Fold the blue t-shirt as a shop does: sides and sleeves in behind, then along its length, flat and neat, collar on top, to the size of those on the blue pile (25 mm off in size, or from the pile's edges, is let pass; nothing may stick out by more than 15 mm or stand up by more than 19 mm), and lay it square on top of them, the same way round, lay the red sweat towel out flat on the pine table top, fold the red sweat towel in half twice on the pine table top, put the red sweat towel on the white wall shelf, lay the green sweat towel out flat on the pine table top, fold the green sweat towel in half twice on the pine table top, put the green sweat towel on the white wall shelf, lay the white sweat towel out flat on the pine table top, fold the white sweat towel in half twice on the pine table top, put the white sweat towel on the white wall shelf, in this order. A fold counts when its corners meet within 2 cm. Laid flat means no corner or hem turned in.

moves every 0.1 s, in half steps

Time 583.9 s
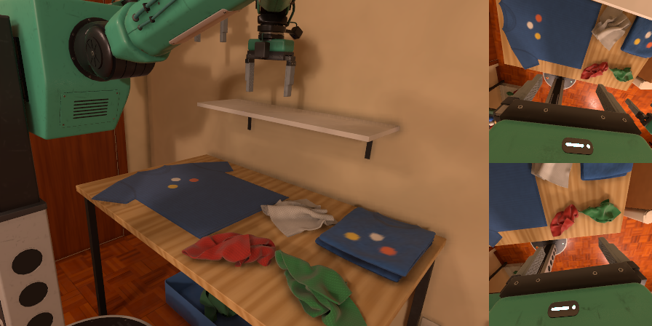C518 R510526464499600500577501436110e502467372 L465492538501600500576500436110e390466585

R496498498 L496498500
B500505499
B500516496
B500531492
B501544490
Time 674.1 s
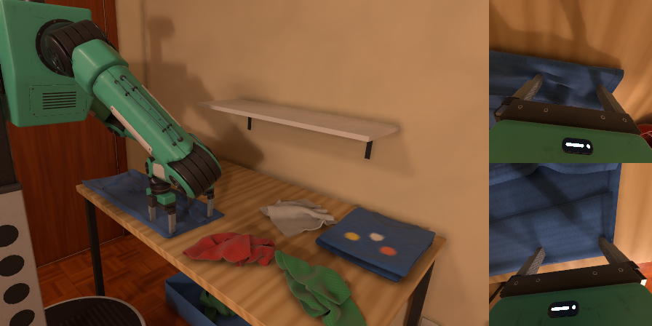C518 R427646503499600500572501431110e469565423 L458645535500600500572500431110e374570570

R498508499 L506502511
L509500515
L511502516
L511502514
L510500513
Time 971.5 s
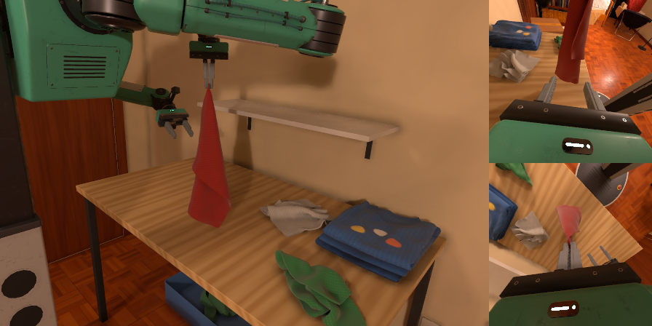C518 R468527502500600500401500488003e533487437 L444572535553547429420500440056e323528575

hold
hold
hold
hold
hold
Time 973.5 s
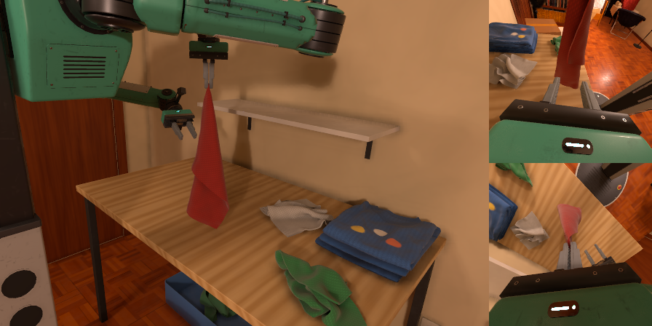C518 R468527502500600500401500488003e533487437 L450572529548547426416500446042e330531575

L548498455500516500500
L542498459502514501500e569512502
Re501494498 L536498463502512501500e561508500
L529498469500510500500e550508496
L524502471
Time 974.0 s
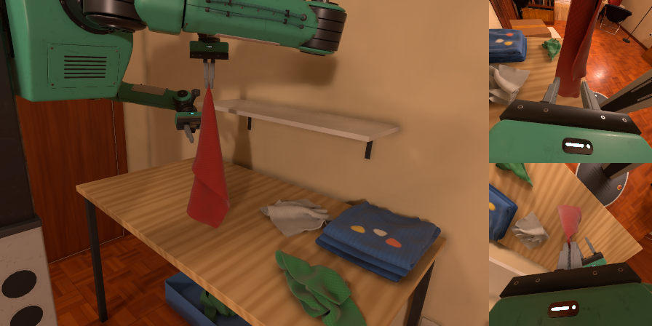C518 R468527501500600500401500488003e533486436 L461572520539547421410500456042e346535574

L522506470
L517510470
L513514471
L508516471
L505518474
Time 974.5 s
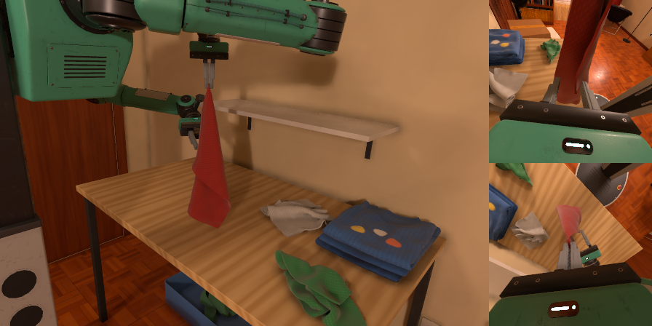C518 R468527501500600500401500488003e533486436 L465576512539547421410500456042e352538572

L501516478
L497512486
hold
hold
hold
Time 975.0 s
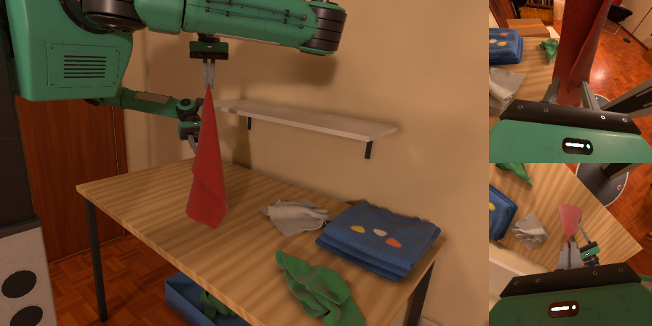C518 R468527501500600500401500488003e533486436 L465578510539547421410500456042e353540570

hold
hold
hold
hold
hold
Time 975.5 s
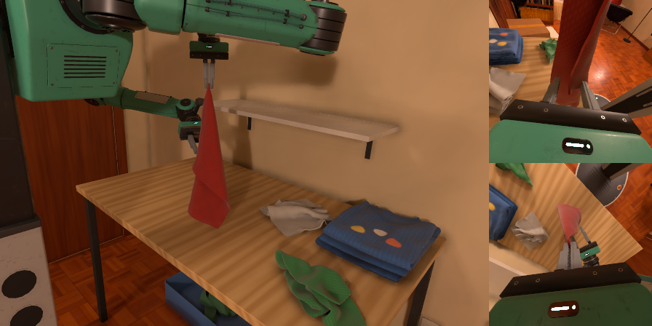C518 R468527501500600500401500488003e533486436 L465578510539547421410500456042e353540570

hold
hold
L499500497500500500492
hold
hold
L498498499500500500492
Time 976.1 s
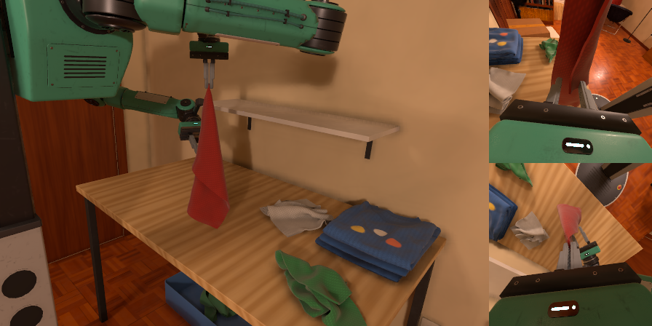C518 R468527501500600500401500488003e533486436 L465578510539547421410500456026e353540570

hold
L498498499500500500492
hold
L499498497500500500492
hold
